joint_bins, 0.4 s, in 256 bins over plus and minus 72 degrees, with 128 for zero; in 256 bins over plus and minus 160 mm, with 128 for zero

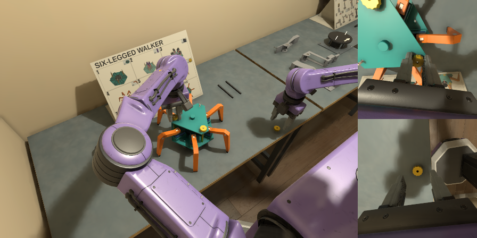R joints 122 80 47 137 -66 -95 -8, 352 -275 56, 0 0 -100, -100 -3 0, 50. L joints 112 23 65 82 -39 -94 66, 554 92 135, 0 1 -100, 25 97 1, 23. Torso joints 695. Base. Camera 100 361 745, 54 -35 -77, -55 -83 -2

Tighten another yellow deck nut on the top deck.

128 128 128 128 129 128 128 136 116 132 145 128 120 115 49 25 127 128 128 128
